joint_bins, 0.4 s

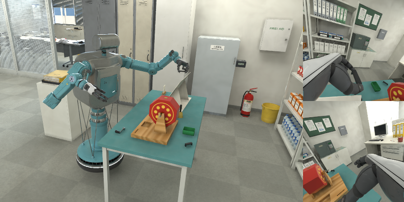R joints -3 49 43 139 62 -69 80, 459 -359 277, 54 65 -53, 77 -64 1, 96, tips 15 -16 121, 21 110 122, 4 111 123. L joints 75 45 -23 80 70 -68 55, 684 300 355, 29 -77 -57, -93 -36 0, 28, tips 15 -16 124, 15 -74 125, 6 -45 63. Torso joints 225. Base. Camera 1377 -1266 756, -49 79 -37, 84 54 4

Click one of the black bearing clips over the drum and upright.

128 128 128 128 128 128 128 255 128 128 128 128 128 128 128 128 128 128 128 128 128 128 128 128 34 128 128 128 128 128 128 128 128 128 128 149 28 143
